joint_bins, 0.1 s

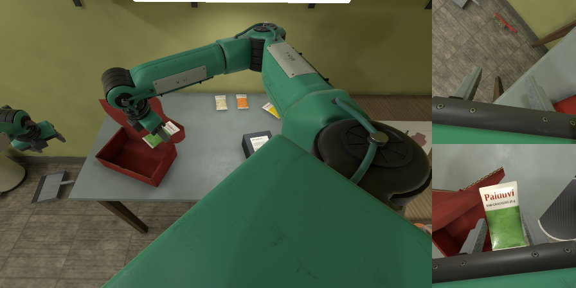R joints 81 40 -90 112 -103 101 -20, 527 -196 239, 1 -25 -97, -100 -3 0, 57. L joints 77 9 -96 42 -105 56 -147, 848 102 131, 37 -4 -93, -11 -99 0, 70. Torso joints 750. Base. Head -43 54. Camera 110 -51 731, 43 -40 -81, -69 -73 0

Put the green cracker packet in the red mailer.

124 120 124 119 121 122 118 126 128 128 128 128 128 128 128 162 128 128 128 128 128 128
